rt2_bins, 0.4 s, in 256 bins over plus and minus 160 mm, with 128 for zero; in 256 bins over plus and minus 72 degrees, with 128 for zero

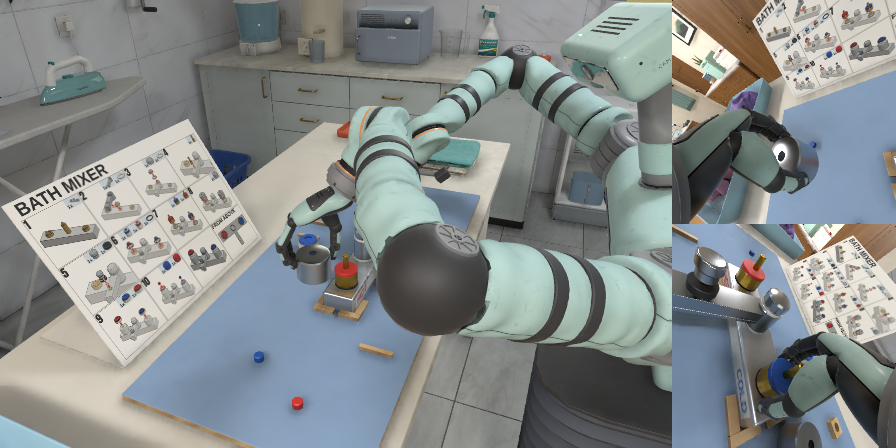R 546 -92 71, 1 0 -100, 76 65 0, 50, tips 13 8 104, 20 71 106, 5 71 105. L 547 216 185, 0 0 -100, -79 -61 0, 43, tips 13 -12 104, 20 -66 105, 5 -69 105. Base. Camera 265 759 587, 36 -79 -50, -92 -40 -3

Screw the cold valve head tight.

0 129 129 129 128 128 128 111 128 131 128 128 126 128 128 126 128 128 128 128 128 128 128 165 128 128 128 128 128 128 128 128 128 128 128 128
